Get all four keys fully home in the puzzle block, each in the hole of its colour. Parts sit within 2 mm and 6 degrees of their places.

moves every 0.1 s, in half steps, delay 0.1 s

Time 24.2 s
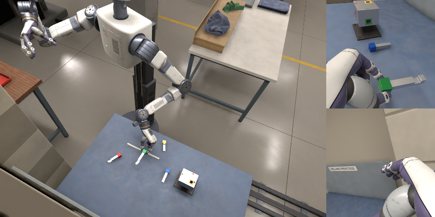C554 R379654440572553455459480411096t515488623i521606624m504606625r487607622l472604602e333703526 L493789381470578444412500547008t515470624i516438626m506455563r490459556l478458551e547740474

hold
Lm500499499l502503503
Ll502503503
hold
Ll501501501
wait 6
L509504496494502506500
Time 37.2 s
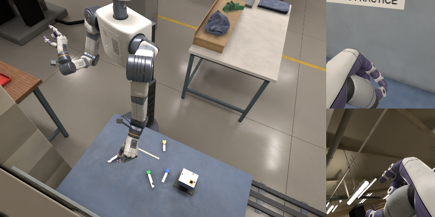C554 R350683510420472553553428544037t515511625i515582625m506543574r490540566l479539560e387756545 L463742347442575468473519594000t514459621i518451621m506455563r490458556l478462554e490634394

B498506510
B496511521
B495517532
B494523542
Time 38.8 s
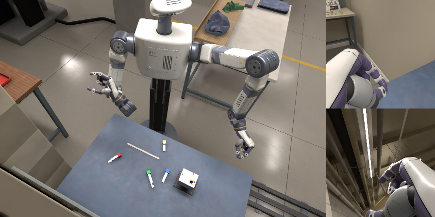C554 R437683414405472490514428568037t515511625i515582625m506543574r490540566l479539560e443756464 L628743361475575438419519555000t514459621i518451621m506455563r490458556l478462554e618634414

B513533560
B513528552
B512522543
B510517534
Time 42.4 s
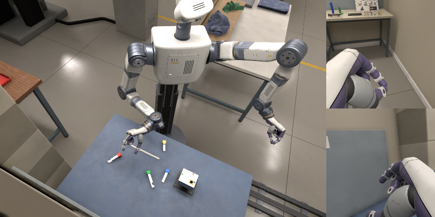C554 R477753363478550416414450492037t515511625i515582625m506543574r490540566l479539560e459756470 L668743379489575434409519538000t514459621i518451621m506455563r490458556l478462554e648634429

R534584484525484468500e508502503
R536584488525484468500
R540582490525484468500
R545582493524486470500e504502490
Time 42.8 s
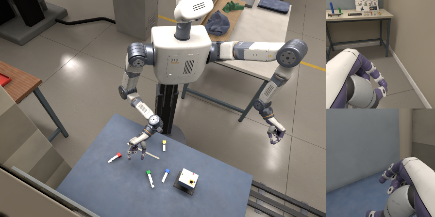C554 R484770361500566425407472476037t515511625i515582625m506543574r490540566l479539560e461757471 L668743379489575434409519538000t514459621i518451621m506455563r490458556l478462554e648634429

R550578496525488471500e502502485
R549572498524488473500e507504485
R543564499522490476500
R533552500516494482500
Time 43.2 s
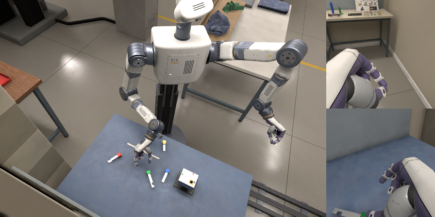C554 R494785360518575436406493466037t515511625i515582625m506543574r490540566l479539560e463757468 L668743379489575434409519538000t514459621i518451621m506455563r490458556l478462554e648634429

R524538499510496488500
R513520499
hold
hold
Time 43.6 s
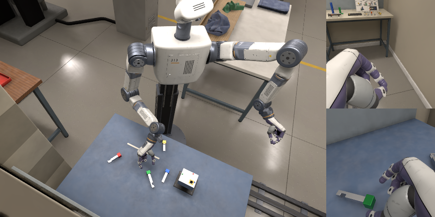C554 R498790360523577440407500464037t515511625i515582625m506543574r490540566l479539560e464758468 L668743379489575434409519538000t514459621i518451621m506455563r490458556l478462554e648634429

R500500500
hold
R500508496t500507500i500495500
R502520489e495500485
R502532485t500506500i500495500e493498477
R502538482t500504500i500495500e489498472
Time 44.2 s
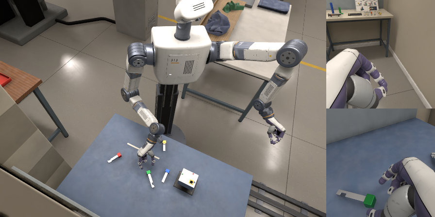C554 R498792359523577440407500464029t515517625i515577626m506543574r490540566l479539560e464758465 L668743379489575434409519538000t514459621i518451621m506455563r490458556l478462554e648634429

R503536481t500504500i500495500e492498471
R505536482t500504500i500495500
R505530484t500504500i500495500
R505526489t500505500i500495500
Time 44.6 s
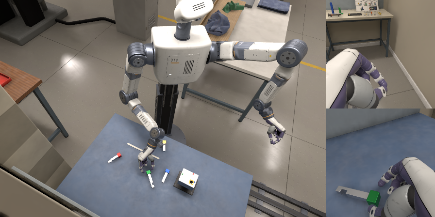C554 R499799355523576440407500464022t515521625i516572626m506543574r490540566l479539560e464758461 L668743379489575434409519538000t514459621i518451621m506455563r490458556l478462554e648634429

R504516493t500505500i500495500
Rt500505500i500495500
Rt500505500i500495500
Rt500505500i500494500
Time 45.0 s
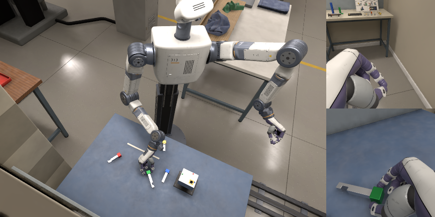C554 R499802354523576440407500464013t515527625i516566626m506543574r490540566l479539560e465758460 L668743379489575434409519538000t514459621i518451621m506455563r490458556l478462554e648634429

Rt500502500i500494500
Rt501514496i502485495m500500499r500500499l500500499
Rt503529488i505472487m500500497r500500497l500500497
Rt504540480i507463479l501500497
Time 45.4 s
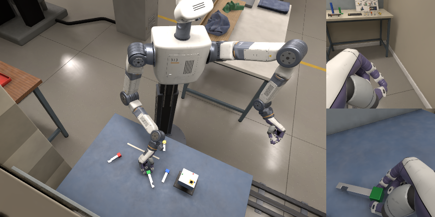C554 R499802354523577440407500464010t515528625i516562626m506543574r490540566l479539559e465758460 L668743379489575434409519538000t514459621i518451621m506455563r490458556l478462554e648634429

Ri507465480m500500497r500500497
Rt505540481i508463480m500500497r500500497l501501498
R500492500t505539481m500500497l501500498
R500478500m500500497r500500497l500500498
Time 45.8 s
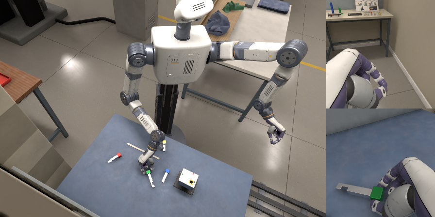C554 R499802354523577440407500464008t515530624i515562625m506544569r490540561l479540555e465758460 L668743379489575434409519538000t514459621i518451621m506455563r490458556l478462554e648634429

R498462499m500500497r500500497l500500498
R500446500
R500442500m500500497r500501498l500501498
R500450500
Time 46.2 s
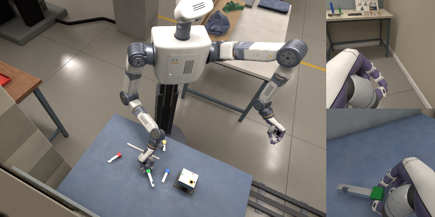C554 R499793354523577440407500464008t515530624i515562625m506544566r490540558l479540553e464758460 L668743379489575434409519538000t514459621i518451621m506455563r490458556l478462554e648634429

R500468500
R498484499i508462479m500501498r500501499l500501499
R500494500
hold
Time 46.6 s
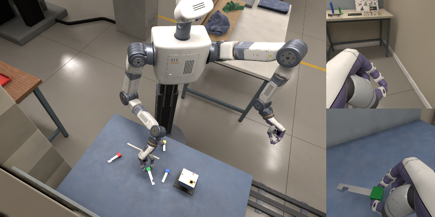C554 R499789354523577440407500464008t515530624i515562625m506544564r490541557l478541552e464758460 L668743379489575434409519538000t514459621i518451621m506455563r490458556l478462554e648634429

Rr499501499
R500500500l502497502
hold
Rl502497502
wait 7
R500498500492500497500
R500498500482500495500
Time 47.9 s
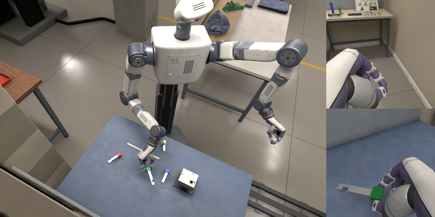C554 R499788354523576440407500464009t515530624i515562625m506545563r490542557l480538553e464758460 L668743379489575434409519538000t514459621i518451621m506455563r490458556l478462554e648634429

R499498502473498490500
R500498504468494487500
R500496504466490483500
R501498503466484479500
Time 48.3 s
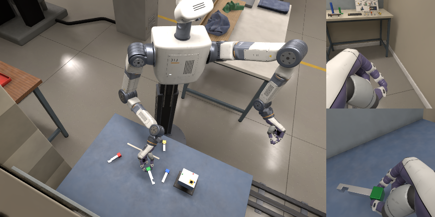C554 R500787354529563428407500462009t515530624i515562625m506545563r490542557l480538553e459756466 L668743379489575434409519538000t514459621i518451621m506455563r490458556l478462554e648634429

R500496500471480475500
R500498500476476475500
R498496499482472477500
R500498500484468476500
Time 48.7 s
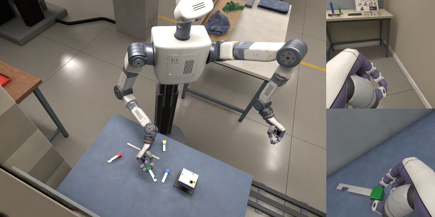C554 R501786354551540424416507447009t515530624i515562625m506545563r490542557l480538553e450753469 L668743379489575434409519538000t514459621i518451621m506455563r490458556l478462554e648634429

R500496500492466476500
R501498498495464478500
R502494497497464479500
R502496497500462478500
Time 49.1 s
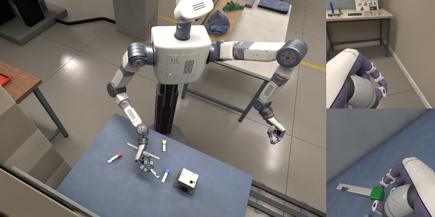C554 R502785354570529435430515430009t515530624i515562625m506545563r490542557l480538553e440749468 L668742379489575434409519538000t514459621i518451621m506455563r490458556l478462554e648634429

R504496498504462479500
R504498498506462480500
R507498497507462481500
R507498497508462479500
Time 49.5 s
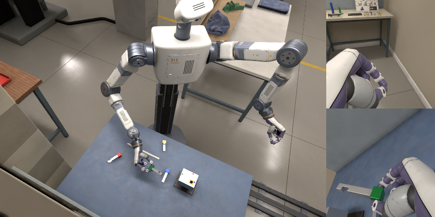C554 R503784354588518456452525416009t515530624i515562625m506545563r490542557l480538553e434745463 L668743379489575434409519538000t514459621i518451621m506455563r490458556l478462554e648634429

R508498495510464480500
R508500498515464481500
R509500496516466482500
R509502496519468481500
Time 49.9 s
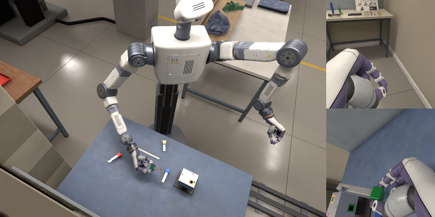C554 R505783355598508480478537410009t515530624i515562625m506545563r490542557l480538553e430742454 L668743379489575434409519538000t514459621i518451621m506455563r490458556l478462554e648634429

R511502498522468483500
R511502498526468486500
R511502498527472487500
R513504499531474489500
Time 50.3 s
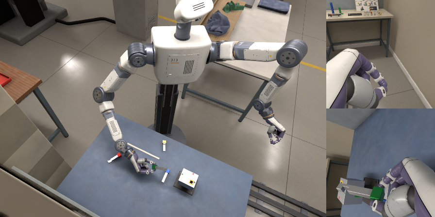C554 R508784355600498501502552414009t515530624i515562625m506545563r490542557l480538553e428739443 L668743379489575434409519538000t514459621i518451621m506455563r490458556l478462554e648634429

R515504498533474493500
R515504498534474495500
R514506500535478496500
R514506500538480500500
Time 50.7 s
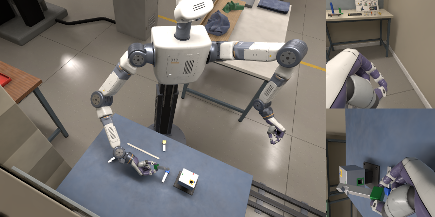C554 R510784355598490517519569430009t515530624i515562625m506545563r490542557l480538553e430736432 L668743379489575434409519538000t514459621i518451621m506455563r490458556l478462554e648634429

R514506500537480505500
R515506498538482507500
R515508498537484509500e515478446
R517508499537484512500
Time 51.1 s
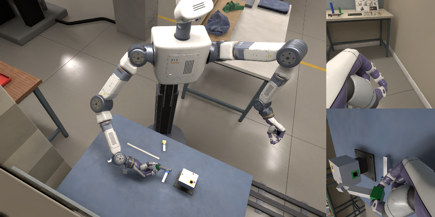C554 R513785356596487526524585453009t515530624i515562625m506545563r490542557l480538553e432732422 L668743379489575434409519538000t514459621i518451621m506455563r490458556l478462554e648634429

R515508498537486516500
R517510499536486518500
R515510498534488521500
R515510498533490523500
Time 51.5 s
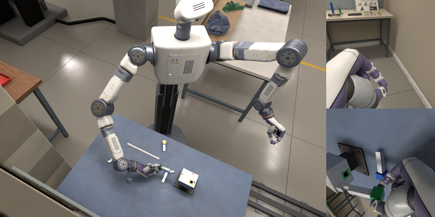C554 R516787356594490532518596478009t515530624i515562625m506545563r490542557l480538553e437729412 L668743379489575434409519538000t514459621i518451621m506455563r490458556l478462554e648634429

R515508498528492523500
R513508499524494522500
R511506498516496520500
R507504497509498515500
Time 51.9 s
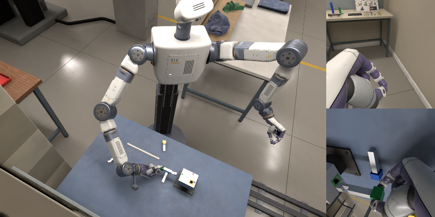C554 R519790355593499536502600498009t515530624i515562625m506545563r490542557l480538553e442726406 L668743379489575434409519538000t514459621i518451621m506455563r490458556l478462554e648634429

hold
R502500501
R501500503502500501500
hold
